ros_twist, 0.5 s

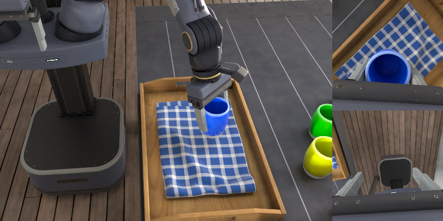R 439 79 1053, 0 0 -100, 0 -100 0, 110. L 520 532 865, 22 18 -96, 65 -76 0, 74. Camera 1054 362 1457, -69 6 -72, 8 100 1

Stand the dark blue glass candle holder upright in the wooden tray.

right_twist: {linear: {x: 0.000, y: 0.000, z: 0.000}, angular: {x: 0.00, y: 0.00, z: 0.00}}
right_gripper: {position: 0.110}
left_twist: {linear: {x: 0.008, y: -0.021, z: -0.058}, angular: {x: 0.00, y: 0.00, z: 0.00}}
left_gripper: {position: 0.063}
